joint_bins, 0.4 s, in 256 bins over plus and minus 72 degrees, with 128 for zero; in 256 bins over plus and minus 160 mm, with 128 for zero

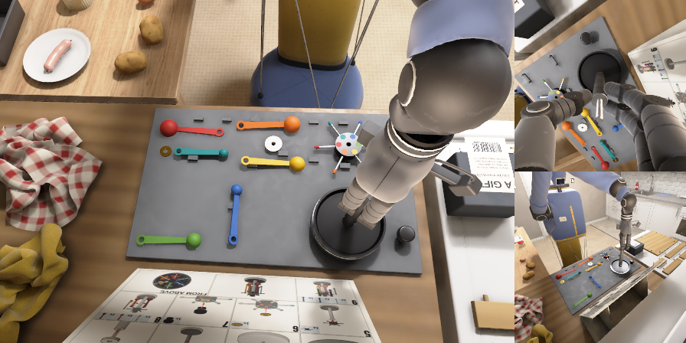R joints 139 -11 -145 78 -29 59 -147, 843 154 1054, 0 0 -100, 90 -43 0, 16, tips 0 -24 177, 15 15 178, -15 15 178. Torso joints 529. Base. Camera 1040 48 1555, -37 -12 -92, -21 98 -5

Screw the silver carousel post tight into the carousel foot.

123 132 139 126 107 124 166 0 128 138 125 128 123 125 128 120 125 128 128 128 128
